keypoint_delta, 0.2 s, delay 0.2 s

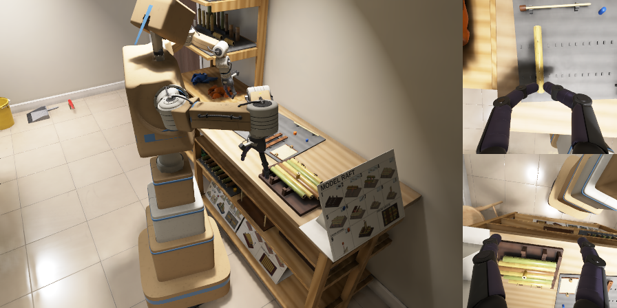R 98 806 986, -2 100 -5, -61 3 79, 126, tips 0 -74 146, 0 74 147. L 4 864 1721, 20 97 16, 61 0 -79, 6, tips 0 13 143, 0 -9 142. Base. Camera 1010, 0 60 80, 100 -1 0

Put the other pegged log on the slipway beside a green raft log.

Rt500500500i500500500 L498544500512499486489499516t500508503i500488504 B500500500
